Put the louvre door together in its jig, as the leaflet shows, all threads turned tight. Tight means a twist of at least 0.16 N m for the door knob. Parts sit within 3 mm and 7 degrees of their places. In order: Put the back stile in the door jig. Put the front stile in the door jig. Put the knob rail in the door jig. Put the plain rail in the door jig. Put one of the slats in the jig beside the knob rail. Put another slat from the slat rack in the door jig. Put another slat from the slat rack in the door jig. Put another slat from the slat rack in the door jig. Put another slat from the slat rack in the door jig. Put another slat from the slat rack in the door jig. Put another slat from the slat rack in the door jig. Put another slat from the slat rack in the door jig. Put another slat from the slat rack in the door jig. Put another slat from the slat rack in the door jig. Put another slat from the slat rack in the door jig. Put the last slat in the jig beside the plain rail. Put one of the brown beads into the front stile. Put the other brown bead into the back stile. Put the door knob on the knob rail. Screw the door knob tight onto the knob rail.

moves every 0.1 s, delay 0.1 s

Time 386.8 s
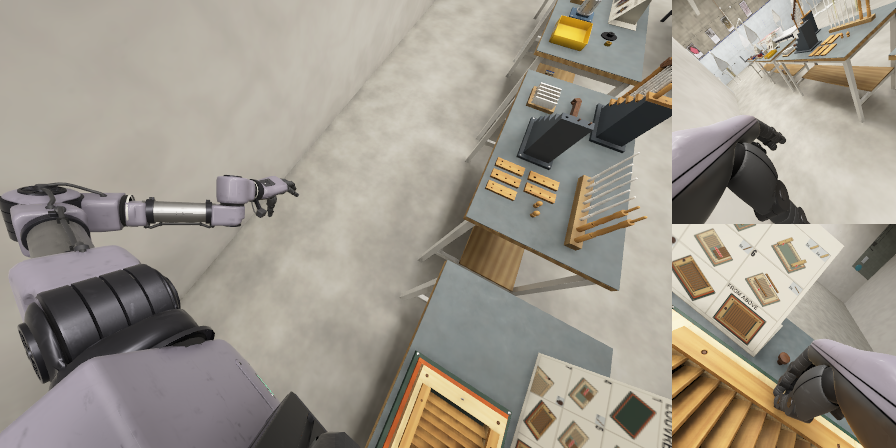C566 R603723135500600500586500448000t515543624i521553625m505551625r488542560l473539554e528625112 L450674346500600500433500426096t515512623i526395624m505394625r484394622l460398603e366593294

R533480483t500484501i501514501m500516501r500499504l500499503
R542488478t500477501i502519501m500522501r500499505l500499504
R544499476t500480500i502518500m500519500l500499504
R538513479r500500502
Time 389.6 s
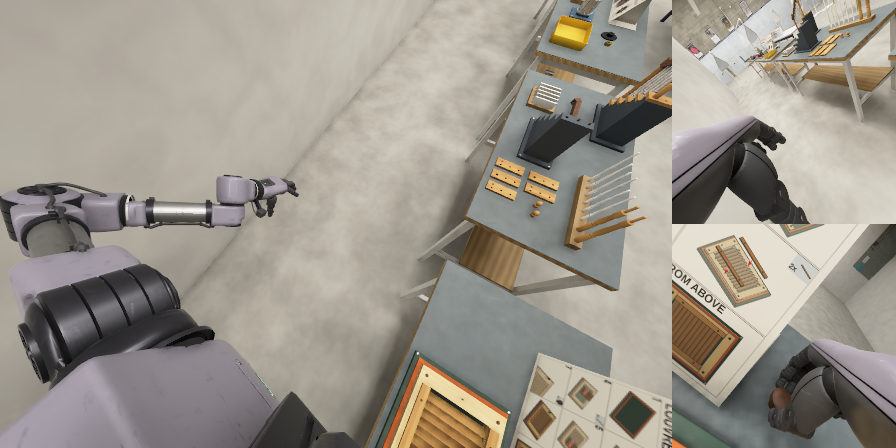C566 R629736121500600500586500448025t515526624i522566626m505567625r489540565l473537559e546636130 L450674346500600500433500426096t515512623i526395624m505394625r484394622l460398603e366593294

R500486499t502519494i499491497r500500497
R500473500t502519494i499489497m500490496r500500497l500500498
R500463502500499500500t501518495l500500498
R498459507500496500500r500500497l500500498
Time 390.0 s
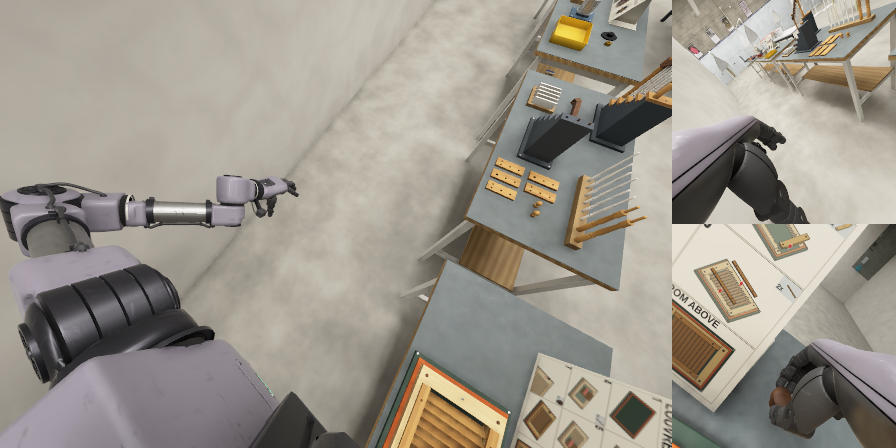C566 R629728121501600500586500448023t515529624i522566625m505566625r489540561l473537556e544631124 L450674346500600500433500426096t515512623i526395624m505394625r484394622l460398603e366592294

R494466516500489501500r500501497l500500498
R491477525500483501500
R489489530501481501500t502519494r500501498l500501498
R490496530501481500500
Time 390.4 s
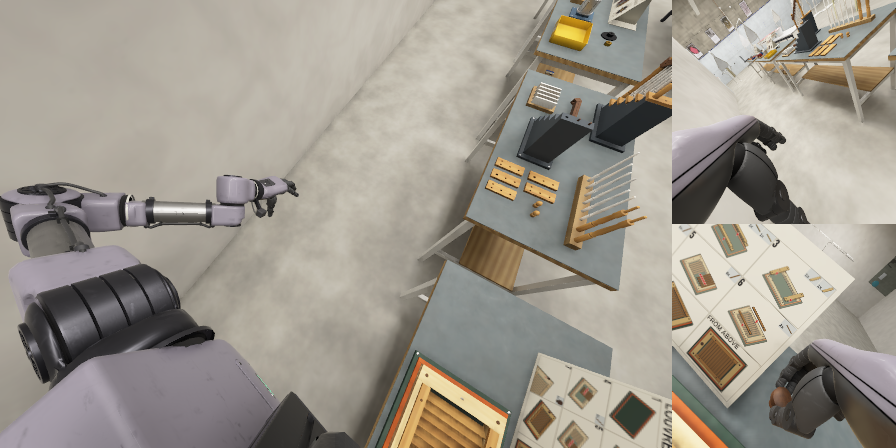C566 R627715129500600500594500465023t515528624i522565625m505566625r488541558l473537554e545617110 L450674346500600500433500426096t515512623i526395624m505394625r484394622l460398603e366592294

R490499530500480500500r500501498l500501498
R489500528500480500500
R489500528501481500500
R490500528501481500500r500501500l500501499
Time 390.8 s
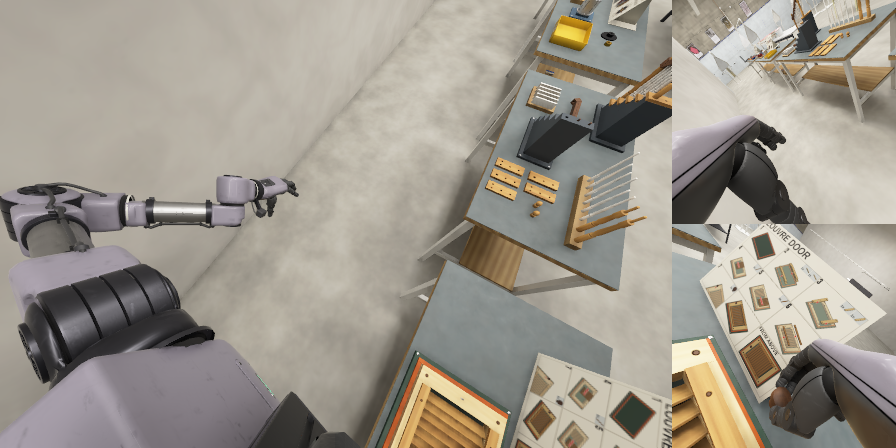C566 R622715141500600499600500494023t515528624i522565625m505566625r488542556l473539551e542617109 L450674346500600500433500426096t515512623i526395624m505394625r484394622l460398603e366593294

R490500530500480500500
R490500529500481501500
R490500528501481501500
R491500527501480500500
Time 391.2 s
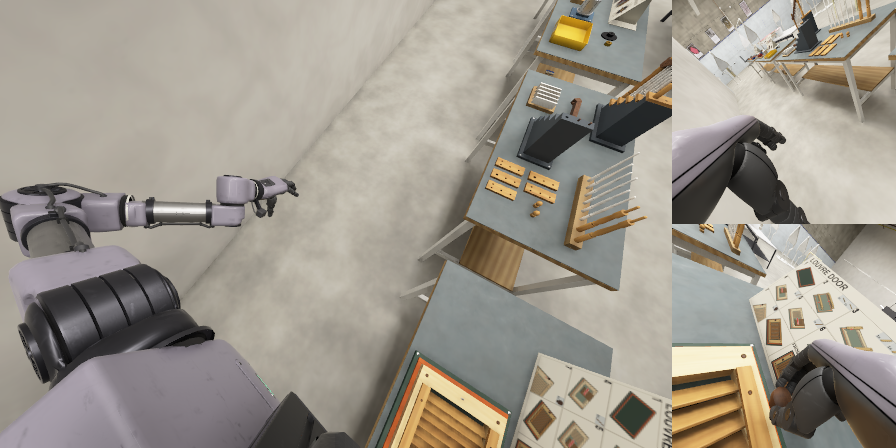C566 R617715154500600500597500523023t515528624i522565625m505566625r488543556l472539551e540619110 L450674346500600500433500426096t515512623i526395624m505394625r484394622l460398603e366593294

R491500524500481500500
R492500522500481500500
R494499520500481500500
R494500517500481500500
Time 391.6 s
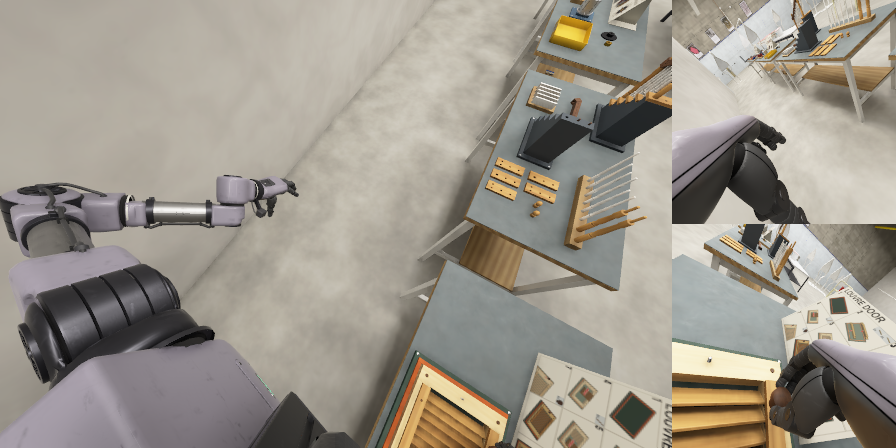C566 R614715164500600500587500550023t515528624i522565625m505566625r488543556l472539551e539621111 L450674346500600500433500426096t515512623i526395624m505394625r484394622l460398603e366593294

R494500516500480500500
R495500514500480500500
R496499514500480500500
R496499513500480501500
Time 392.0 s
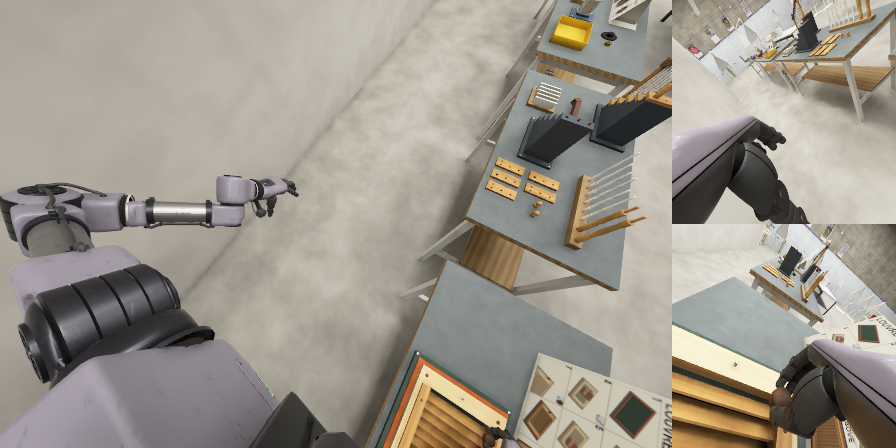C566 R611715171501600500568499573023t515528624i522565625m505566625r488543556l472539551e541621112 L450674346500600500433500426096t515512623i526395624m505394625r484394622l460398603e366593294

R495499511500481501500
R496499510500480500500
R497500509500480500500
R497500508500480501500
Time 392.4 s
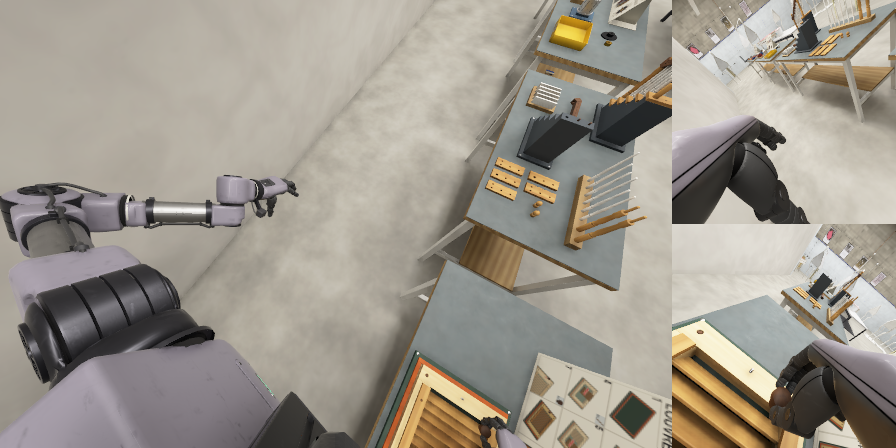C566 R609715176501600500544499590023t515528624i522565625m505566625r488543556l472539551e547619113 L450674346500600500433500426096t515512623i526395624m505394625r484394622l460398603e366593294

R497500507500481501500
R498500507500481500500
R498499507500480500500
R498499507499480501500
